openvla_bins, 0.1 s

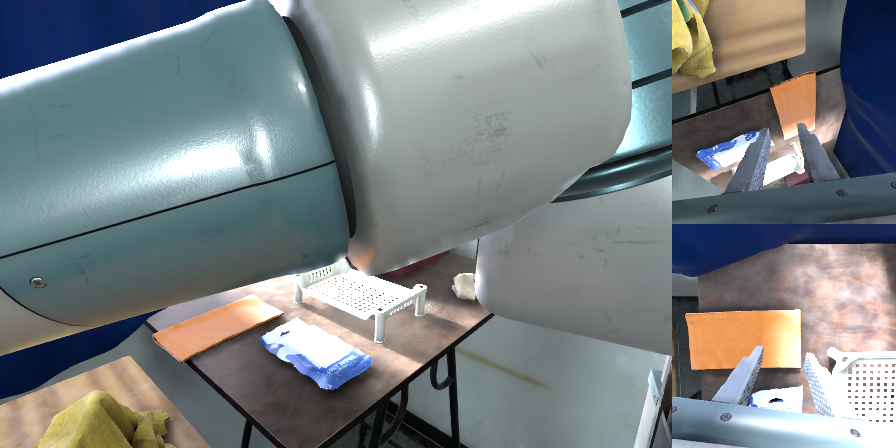R -178 82 905, -13 92 36, 79 -12 60, 59. L -312 97 649, 23 60 76, -68 -46 57, 39. Base. Camera 461, 1 -96 -27

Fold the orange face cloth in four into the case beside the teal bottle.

128 128 128 127 125 125 117 128 127 127 128 128 126 78 128 128 128
